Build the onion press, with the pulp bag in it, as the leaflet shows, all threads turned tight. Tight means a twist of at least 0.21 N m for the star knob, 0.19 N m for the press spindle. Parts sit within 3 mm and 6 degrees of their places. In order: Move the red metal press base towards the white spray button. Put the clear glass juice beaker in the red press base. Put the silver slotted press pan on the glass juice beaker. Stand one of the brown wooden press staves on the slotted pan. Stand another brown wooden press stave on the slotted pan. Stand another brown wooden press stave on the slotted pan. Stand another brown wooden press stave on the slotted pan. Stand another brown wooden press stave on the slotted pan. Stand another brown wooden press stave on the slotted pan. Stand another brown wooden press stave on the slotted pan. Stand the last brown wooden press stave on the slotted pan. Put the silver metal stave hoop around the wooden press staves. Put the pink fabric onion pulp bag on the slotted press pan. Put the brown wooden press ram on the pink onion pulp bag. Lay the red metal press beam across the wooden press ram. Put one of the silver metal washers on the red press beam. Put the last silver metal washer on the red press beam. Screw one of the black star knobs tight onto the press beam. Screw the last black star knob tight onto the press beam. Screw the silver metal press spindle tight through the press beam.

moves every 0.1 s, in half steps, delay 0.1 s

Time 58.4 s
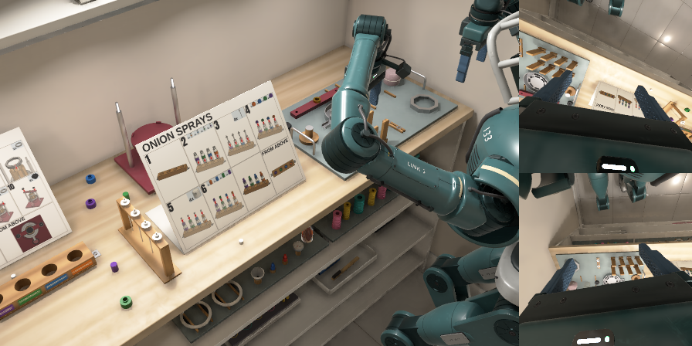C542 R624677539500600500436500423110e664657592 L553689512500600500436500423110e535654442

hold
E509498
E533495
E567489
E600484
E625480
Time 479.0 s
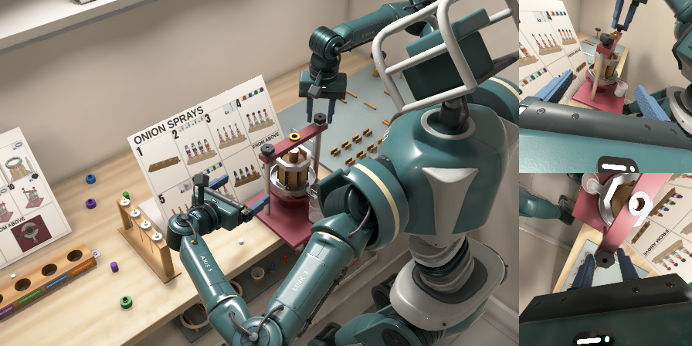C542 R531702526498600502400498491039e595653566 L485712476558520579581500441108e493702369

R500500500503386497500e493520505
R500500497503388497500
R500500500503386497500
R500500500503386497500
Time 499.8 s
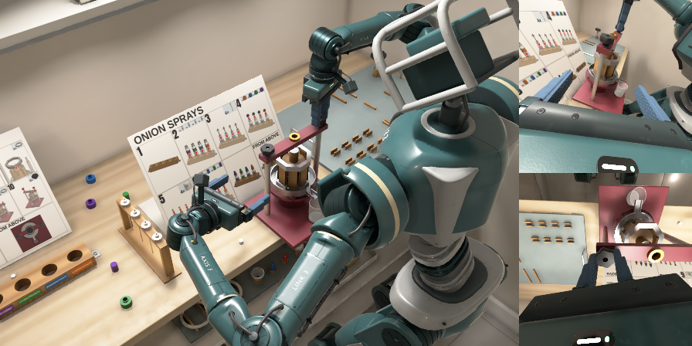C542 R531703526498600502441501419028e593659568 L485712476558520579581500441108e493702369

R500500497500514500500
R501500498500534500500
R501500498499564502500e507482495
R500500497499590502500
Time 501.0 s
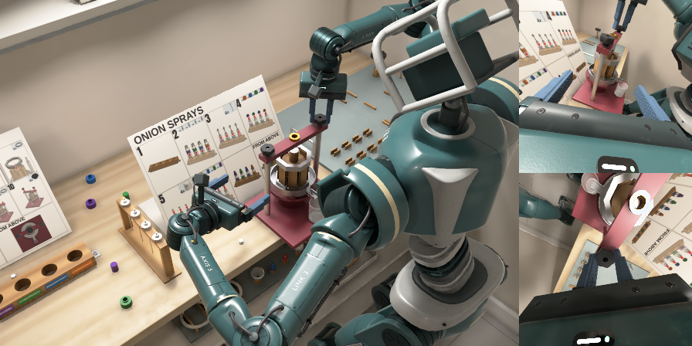C542 R531703526498600502401498512028e595653566 L485712476558520579581500441108e493702369

R498500499500534500500e501486496
R498500499499564502500
R498500499499588502500
R497500497499602502500
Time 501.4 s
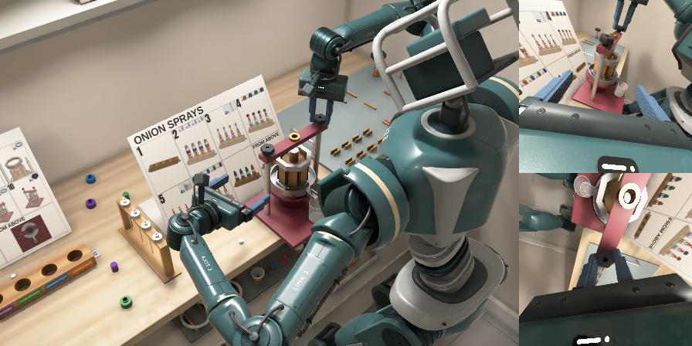C542 R531703526498600502407497536028e595651566 L486712476558520579581500441108e493702369

R497500497499602502500e504474488
R497500497499578502500
R497500497499550502500
R497500497500526500500
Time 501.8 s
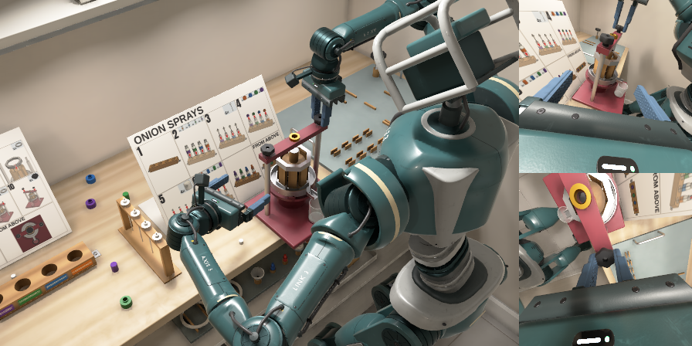C542 R531703526498600502454497588028e597646564 L486712476558520579581500441108e493702369

hold
hold
R497500497500514500500
R496500499499534502500
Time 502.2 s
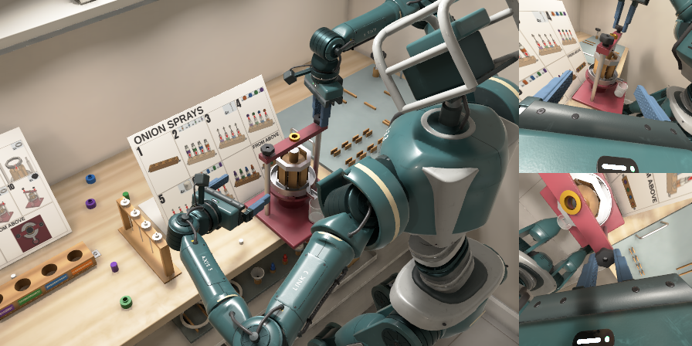C542 R531703526498600502461497592028e597646563 L486712476558521579581500441108e493702369

R496500499499564502500
R496500499497588503500e504474485
R496500499497600503500
R496500499497600503500
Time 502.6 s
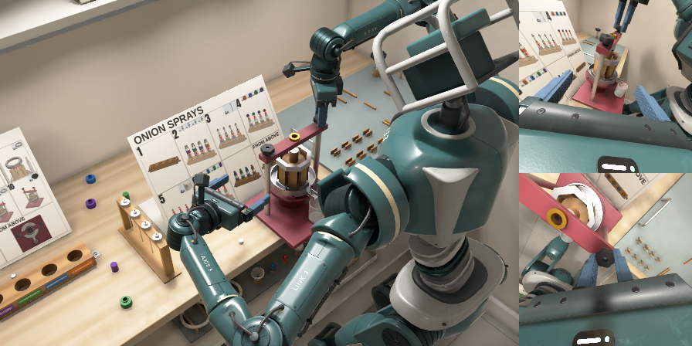C542 R531703526498600502511498599028e598641561 L486712476558520579581500441108e493702369

R497500500497580503500
R497500500499552502500
R497500500499526502500
hold
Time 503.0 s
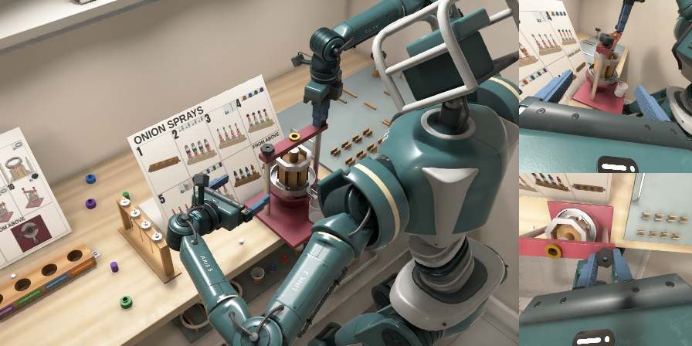C542 R531703526498600502558500581028e598638559 L485712476558520579581500441108e493702369

hold
R497500500499516502500
R497500500499534502500
R497500500499564502500e503478484
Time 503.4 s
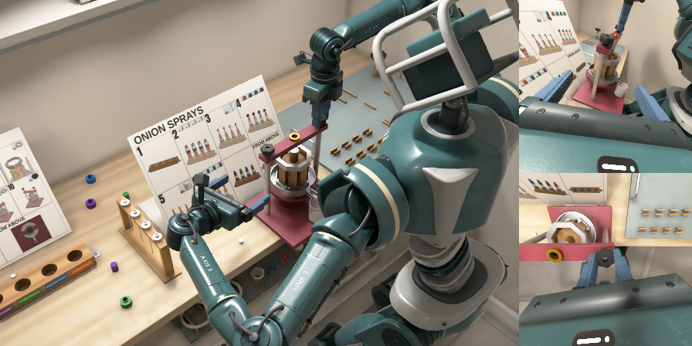C542 R531703526498600502566500575028e598637558 L485712476558520579581500441108e493702369

R497500500497590503500
R497500500497602503500
R497500500497600503500
R499500502499578502500
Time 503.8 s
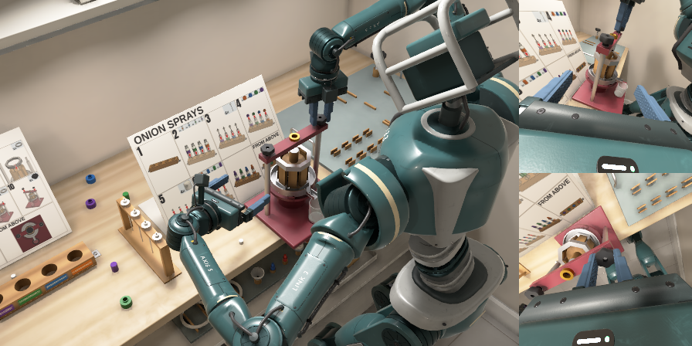C542 R531703526498600502598502522028e599631554 L485712476558520579581500441108e493702369

R499500502499552502500
R499500502499526502500
hold
R499500502500502500500
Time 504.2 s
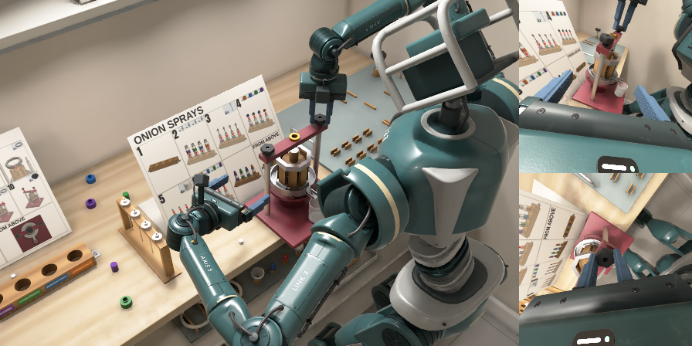C542 R531703526498600502599503490028e599630552 L485712476558520579581500441108e493702369

hold
R499500502500500500515
R499500502500500500511
hold
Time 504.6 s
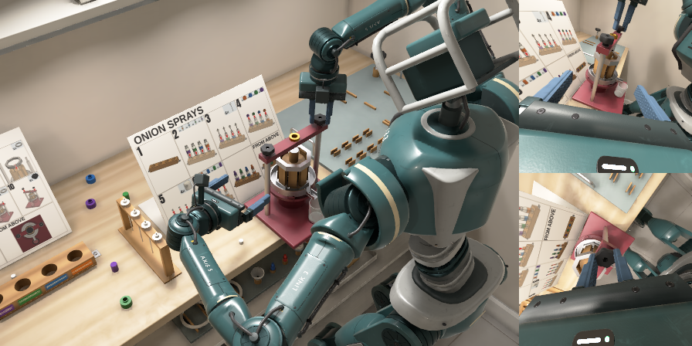C542 R531703526498600502599503489033e599630552 L485712476558520579581500441108e493702369

hold
R500500500500498500500
R500500500500484500500
R500500500500464500500
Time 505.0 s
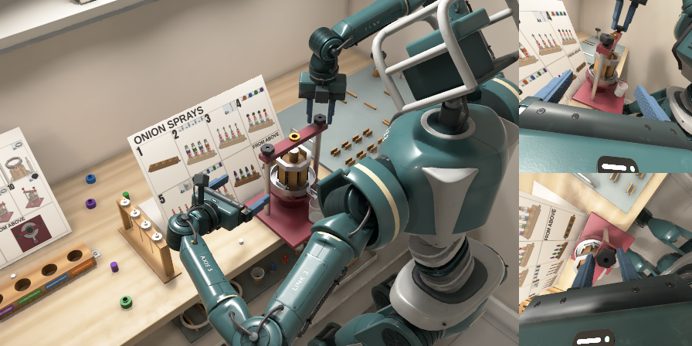C542 R531703526497600502600503493039e599630552 L485712476558520579581500441108e493702369

R501500498501432498500e499514514
R500500500503404497500
R500500500503392497500
R500500500503390497500
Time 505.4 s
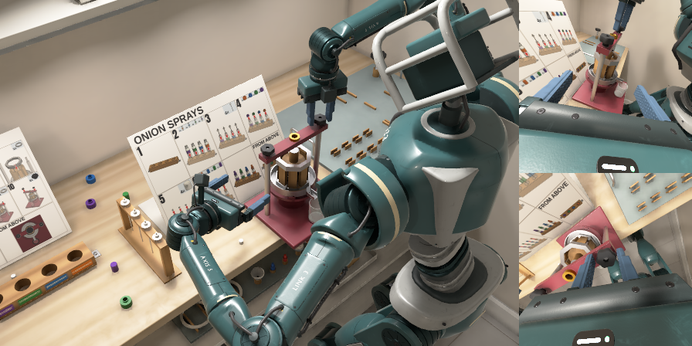C542 R531703526498600502585501553039e599635557 L485712476558520579581500441108e493702369

R502500501501388498500
R500500500501388498500
R500502500503388497500e496526515
R500500500503388497500
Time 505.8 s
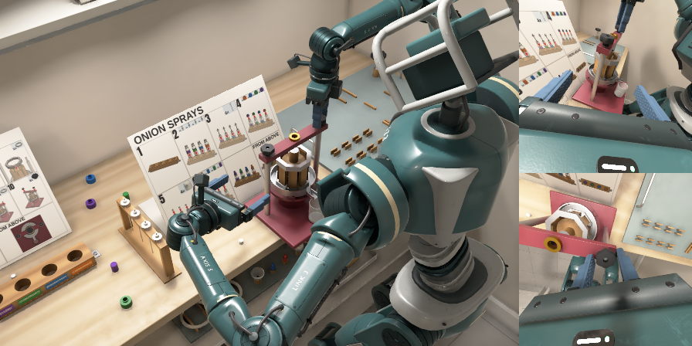C542 R531703526498600502520499598039e597642561 L485712476558520579581500441108e493702369

R500500500503388497500
R500500500501388498500
R500500500501388498500
R500500500503388497500e494522511
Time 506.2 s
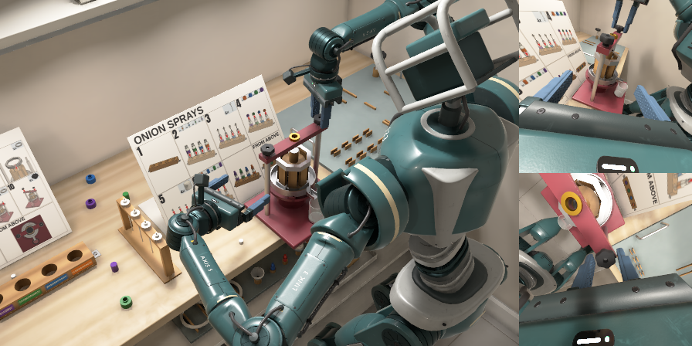C542 R531703526498600502442498582039e596648564 L485712476558520579581500441108e493702369

R500500500503388497500
R498500499503392497500
R500502500501418498500
R501502498501448498500
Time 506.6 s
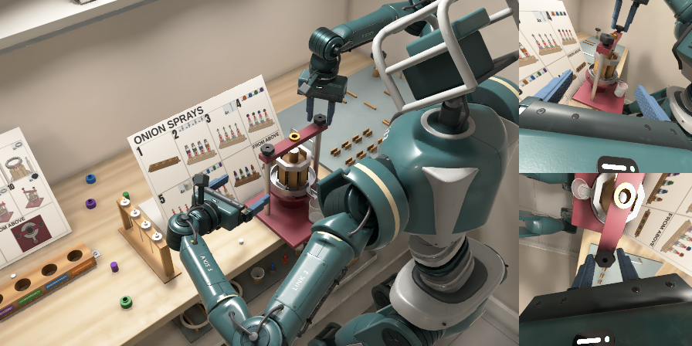C542 R531703526499600502402498522039e595653566 L485712476558520579581500441108e493702369

R500500500500474500500
hold
hold
R500500500500502500495
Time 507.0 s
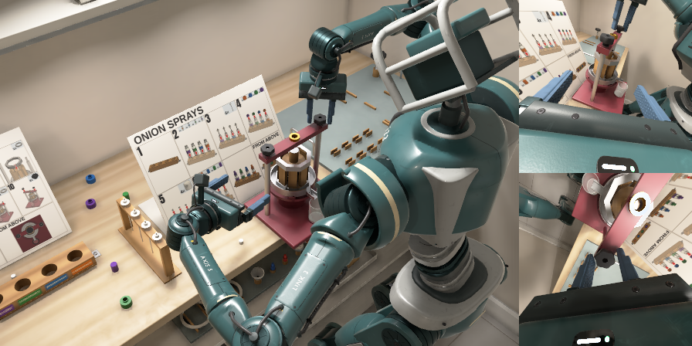C542 R531703526498600502401498511039e594654566 L485712476558520579581500441108e493702369

hold
R500500500500500500495
hold
R500500500500500500495
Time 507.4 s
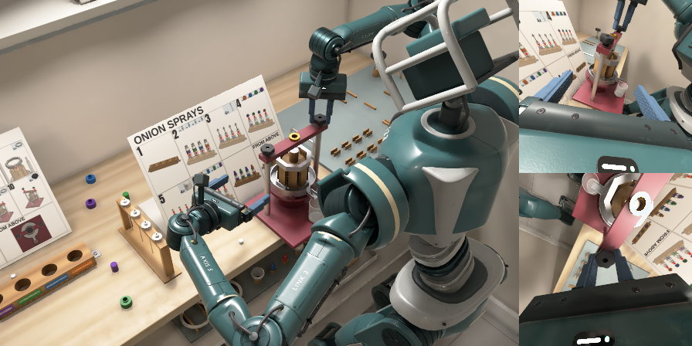C542 R531703526498600502401498511029e595654566 L485712476558520579581500441108e493702369

hold
R498500499500500500495
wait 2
R500500500500516500504
R500500500500534500500
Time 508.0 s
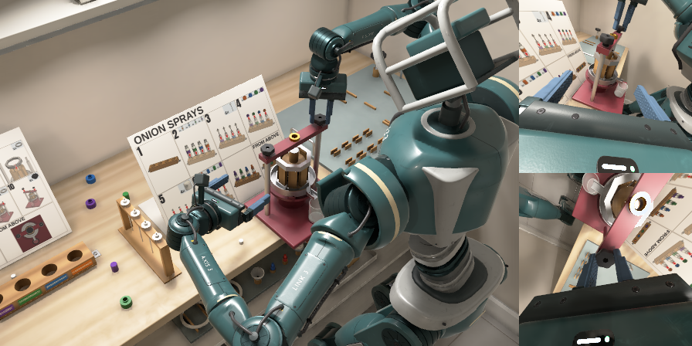C542 R531703526499600502401498515028e595653566 L485712476558520579581500441108e493702369

R500500500499554502500e505482494
R500500500499568502500
R500500500499576502500
R500500500499576502500
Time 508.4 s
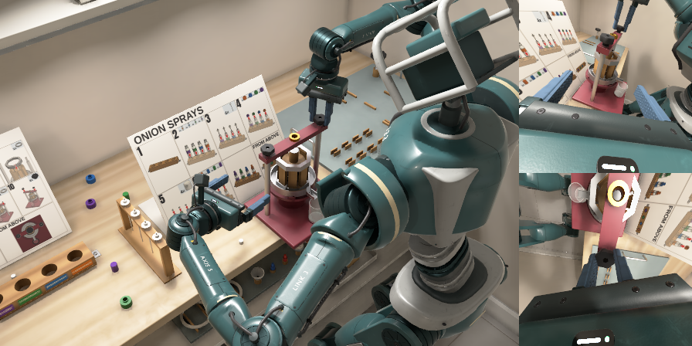C542 R531703526498600502418498557028e596650565 L485712476558520579581500441108e493702369

R500500500499562502500
R500500500500546500500
R500500500500526500500
hold
